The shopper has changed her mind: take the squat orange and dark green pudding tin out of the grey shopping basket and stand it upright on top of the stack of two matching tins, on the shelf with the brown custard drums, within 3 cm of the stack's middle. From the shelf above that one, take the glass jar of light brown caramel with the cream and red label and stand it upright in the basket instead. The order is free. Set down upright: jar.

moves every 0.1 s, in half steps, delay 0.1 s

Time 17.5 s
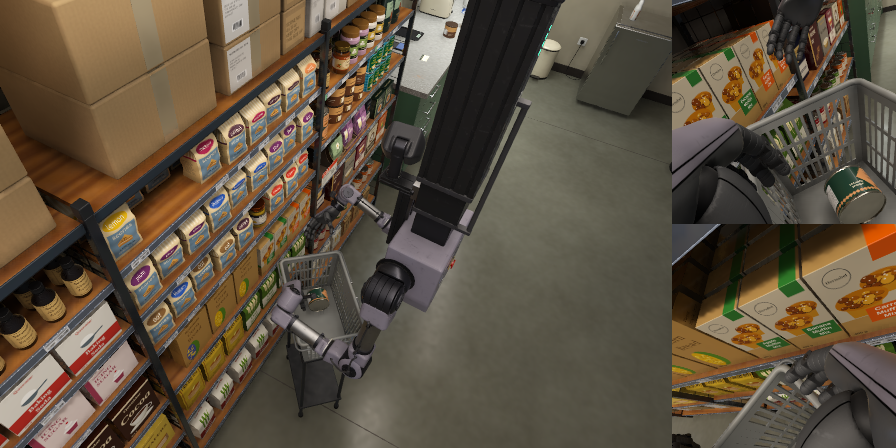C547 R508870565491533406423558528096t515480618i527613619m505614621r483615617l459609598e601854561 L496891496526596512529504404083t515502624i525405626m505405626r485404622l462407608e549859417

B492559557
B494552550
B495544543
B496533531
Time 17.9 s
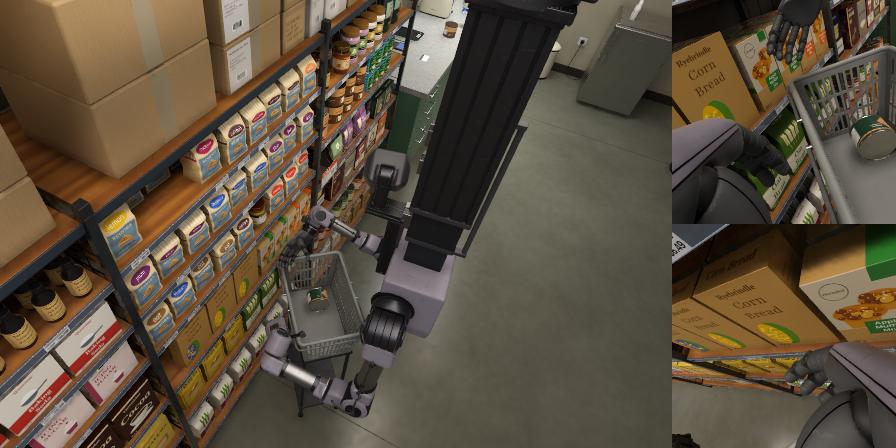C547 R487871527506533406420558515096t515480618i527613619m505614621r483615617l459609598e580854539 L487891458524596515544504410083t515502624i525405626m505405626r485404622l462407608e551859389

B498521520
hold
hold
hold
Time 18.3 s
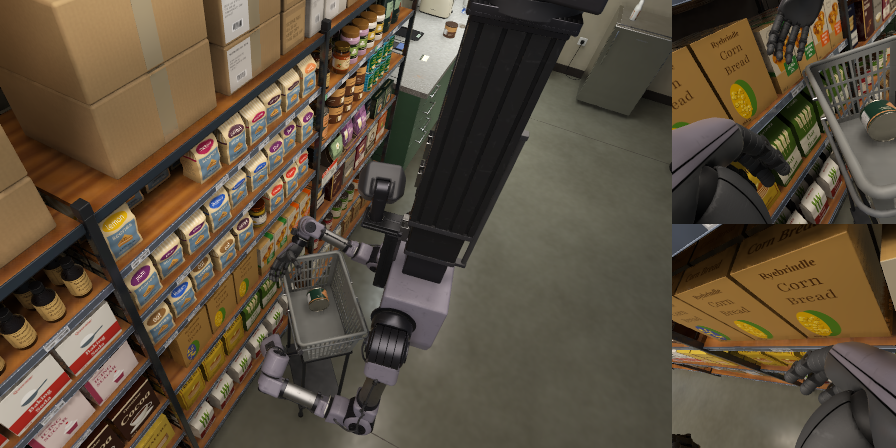C547 R484870519509533406420558513096t515480618i527613619m505614621r483615617l459609598e576854533 L485891450523596516547504412083t515502624i525405626m505405626r485404622l462407608e552859382

hold
hold
hold
hold
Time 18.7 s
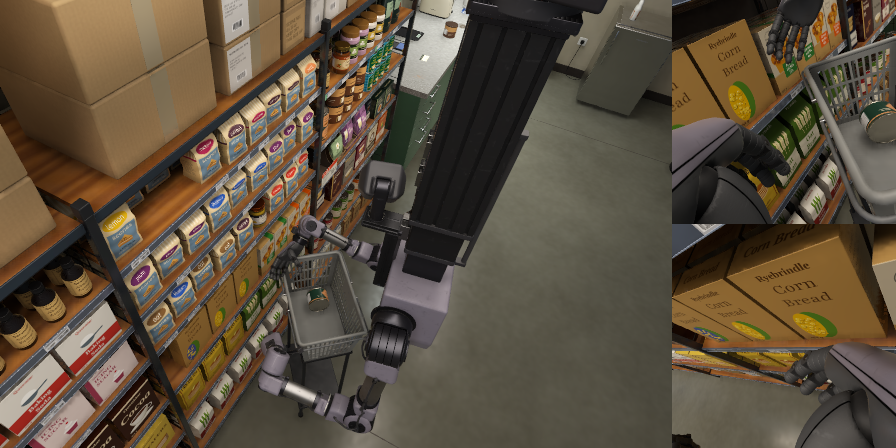C547 R484870520509533406420558513096t515480618i527613619m505614621r483615617l459609598e576854533 L486891450523596516547504412083t515502624i525405626m505405626r485404622l462407608e552859383

hold
R505506504502508492500t500501501m500499501r500498501l500498501 L495492490504504493500
R510512509505516485500i500501499m500501500r500497502 L490484478509510484500
R511518512507522479500t500507503i500498501m500498501 L486478466513512479500
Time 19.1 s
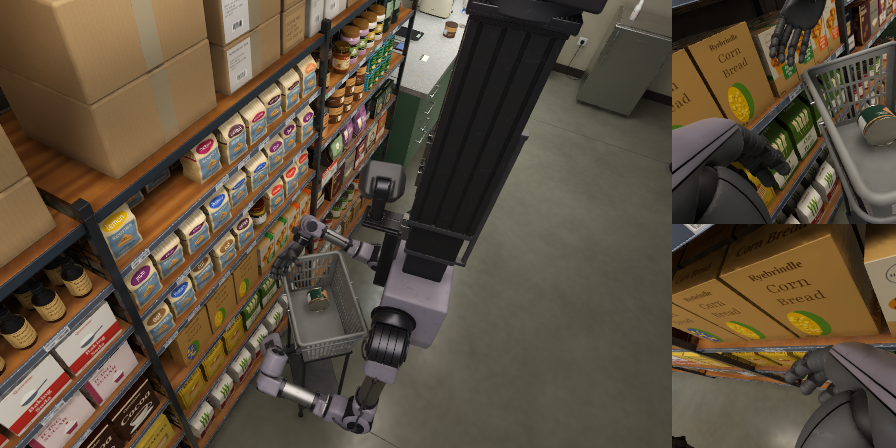C547 R485872521505535406424562518096t515480619i527613619m505614621r483613618l459608599e578855533 L485889448529594518544504410083t515502624i525405626m505405626r485404622l462407608e548858380

R512520514509526478500t500501501i500499502r500499501 L483472461514514475500
R516522516510528476500t500504501i500500501 L483470456517514474500
R518522516507528477500t500509502i500496501m500496501 L483470456517514474500
R520522517507530477500t500499499i500498500m500500501 L485470457517512474500
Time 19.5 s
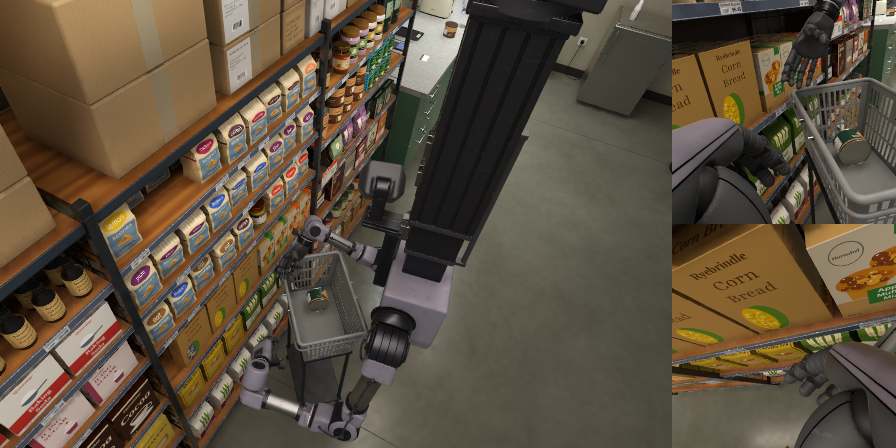C547 R488877524493541409441572537096t515486621i527612621m505612622r483612619l459607599e582856530 L482883439548584525535508407083t515502624i525405626m505405626r485404622l462407608e537854374

R518520516507528477500m500501500 L486472460516512476500
R518522516507528477500t500493498 L490476465513510479500
R518522516509530478500i500501500 L492480472511506485500
R520522515509530480500 L497490484507504492500
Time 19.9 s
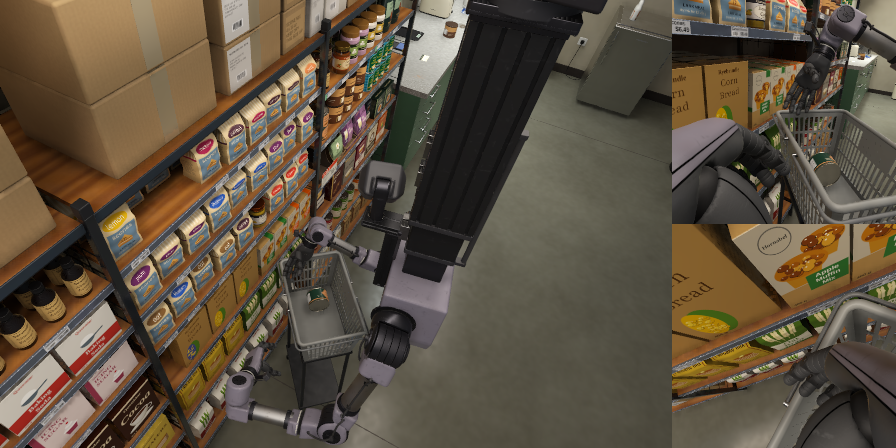C547 R491882528480548415464578552096t515482620i527611621m505613622r483612619l459607599e585858525 L480876432562572531531514406083t515502624i525405626m505405626r485404622l462407608e530851371

R521524513507528479500
R520524515507530479500 L499500502
R518524514507530479500
R521526513507530479500
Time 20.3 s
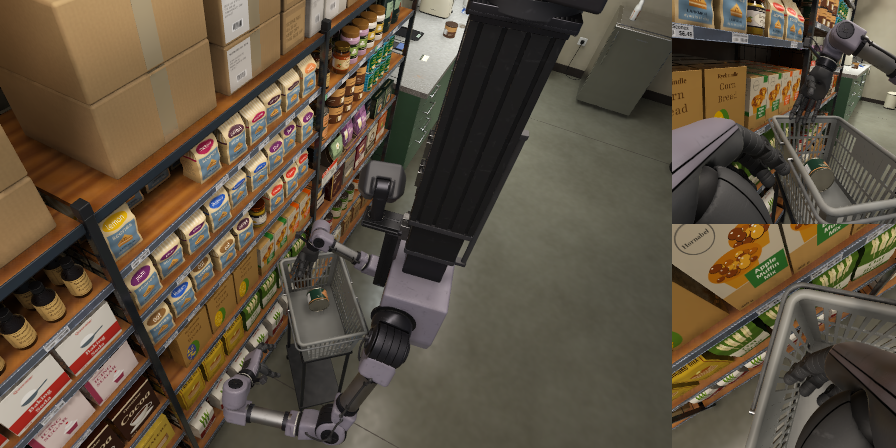C547 R495887532470556423490578561096t515482620i527612621m505613622r483612619l459607599e586859520 L480876431563571531530514406083t515502624i525405626m505405626r485404622l462407608e529851371

R521528513507530479500
R519528513507530479500
R519528513507532479500
R520528511506532481500
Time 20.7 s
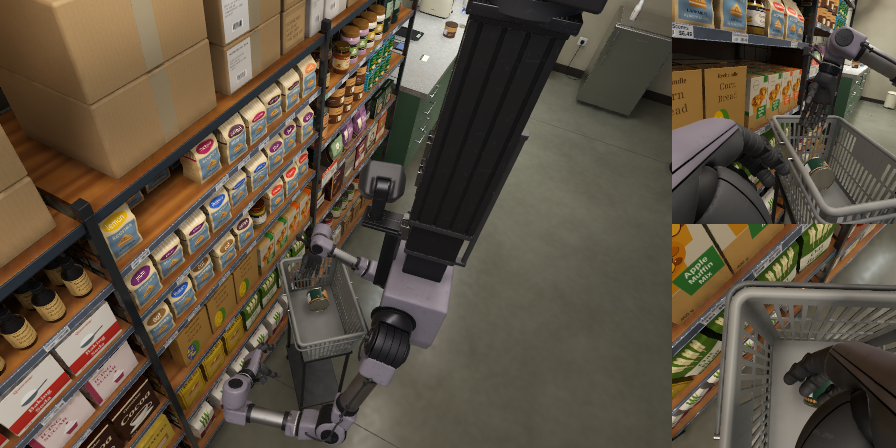C547 R499893535464564432513576564096t515482620i527612621m505613622r483612619l459607599e586860516 L480876431563571530530514406083t515502624i525405626m505405626r485404622l462407608e529851371

R520528509506532481500
R520528509509530480500
R520528509509532480500
R520528509509532480500
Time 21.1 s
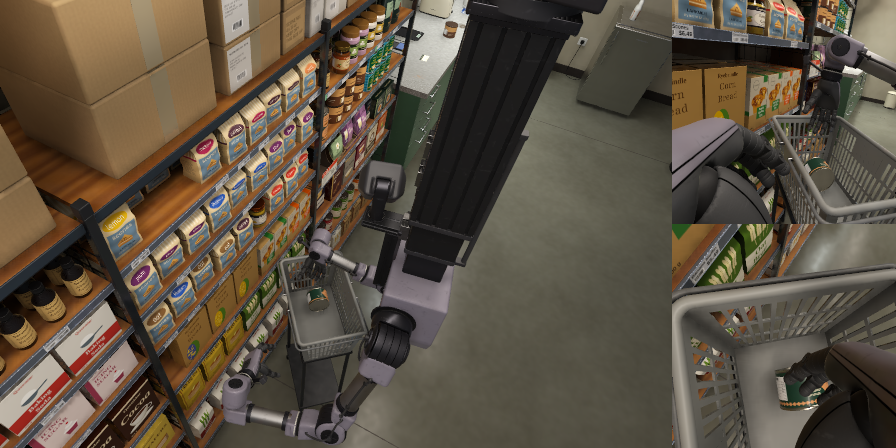C547 R503900538458574447542567561096t515482620i527612621m505613622r483612619l459607599e585860509 L480876431563571530530514406083t515502624i525405626m505405626r485404622l462407608e529851371

R521530507509530480500
R519528506509530480500
R519528506511532480500
R520528504511530480500
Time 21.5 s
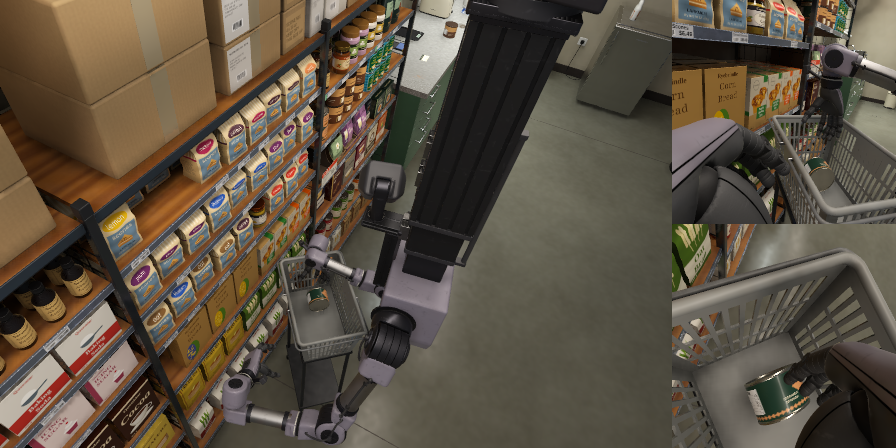C547 R508906540460583462565555553096t515482620i527612621m505613622r483612619l459607599e582860505 L480876431563571530530514406083t515502624i525405626m505405626r485404622l462407608e529851371

R522530505511530480500
R522532503511530480500
R522534503513530481500
R522538503513530481500
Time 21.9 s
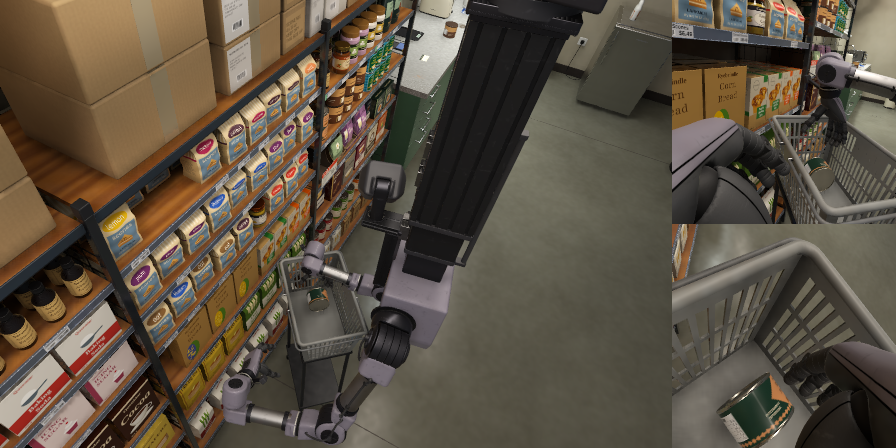C547 R513913541466591478582541540096t515482620i527612621m505613622r483612619l459607599e580860502 L480876431563571530530514406083t515502624i525405626m505405626r485404622l462407608e529851371

R525544502513530481500
R525558502513528481500
R523568501512524483500
R512568502508514490500
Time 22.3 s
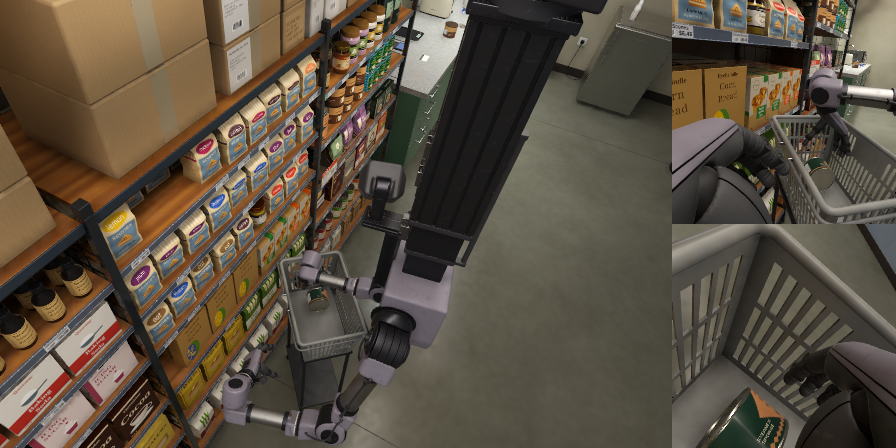C547 R518926542476597492594526524096t515482620i527612621m505613622r483612619l459607599e576859501 L480876431563571530530514406083t515502624i525405626m505405626r485404622l462407608e529851371

R504560501
R502534501
R502510501
hold
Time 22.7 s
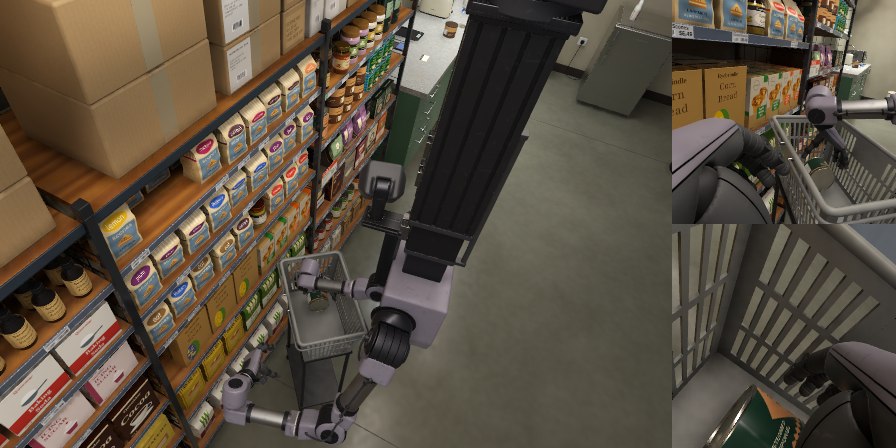C547 R519934542477597494594524523096t515482620i527612621m505613622r483612619l459607599e574859502 L480876431563571530530514406083t515502624i525405626m505405626r485404622l462407608e529851371

hold
R495520503
R492544504501502503500
R494552504
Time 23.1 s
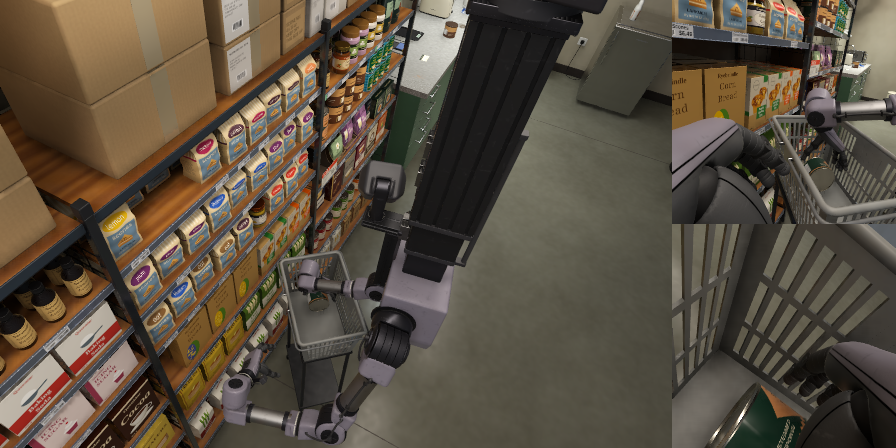C547 R518939543476597495594524522096t515482620i527612621m505613622r483612619l459607599e572859503 L480876431563571530530514406083t515502624i525405626m505405626r485404622l462407608e529851371

R497550501
R500542500
R498530499
R500526500
